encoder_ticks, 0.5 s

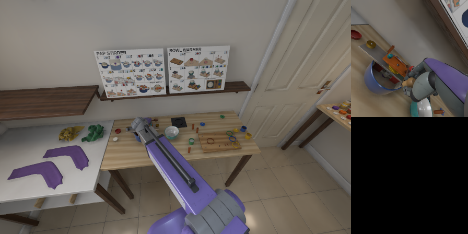R joints -10 83 79 -33 -51 41, 718 43 151, 5 -16 -99, 94 -33 10, 10, tips 14 35 122, 23 62 122, 6 59 123, -8 28 64, -17 31 57. Torso joints 708. Base. Camera 31 136 892, 66 -31 -69, -43 -90 0
1935,2992,79,1673,1466,2515,10,14,35,122,23,62,122,6,59,123,-8,28,64,-17,31,57,708,0,0,2048

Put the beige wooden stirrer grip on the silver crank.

1935,2992,79,1673,1466,2515,17,15,31,121,23,67,123,6,63,123,-8,28,64,-17,31,58,708,0,0,2048
